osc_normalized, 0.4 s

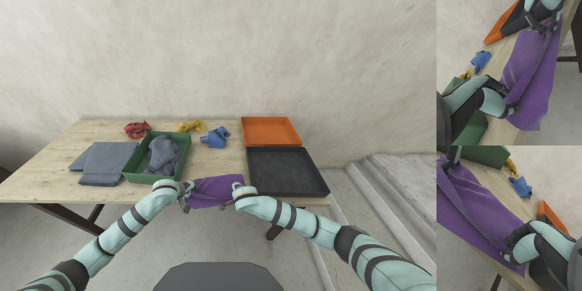R 419 -75 814, 0 0 -100, 100 1 0, 4, tips 13 32 103, 18 47 105, 3 49 105. L 425 120 814, -1 0 -100, -91 42 1, 2, tips 13 -33 103, 18 -47 104, 3 -48 105. Base. Head 0 40. Camera 115 0 1428, 71 0 -70, 0 -100 0

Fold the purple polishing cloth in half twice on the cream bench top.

[0.000, 0.000, 0.000, 0.000, 0.000, 0.000, 1.00, 0.000, 0.000, 0.000, 0.000, 0.000, 0.000, 0.000, -0.008, 0.000, 0.000, 0.000, 0.000, 0.000, 0.000, 0.000, 1.00, 0.001, -0.055, -0.019, 0.000, 0.033, -0.009, 0.001, 0.010, -0.008, 0.000, 0.000, 0.000, 0.000, 0.000]
